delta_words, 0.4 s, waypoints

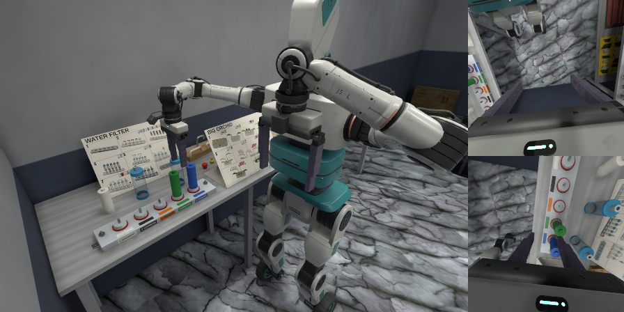R -231 478 849, 0 100 0, -67 0 74, 62. L 118 331 510, 0 100 0, 67 0 -74, 128. Base. Camera 1516, -1 48 88, 100 2 0

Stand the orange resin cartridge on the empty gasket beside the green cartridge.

R right 1 away 1 tipaway 0 L right 1 away 1 tipaway 0 B473500500
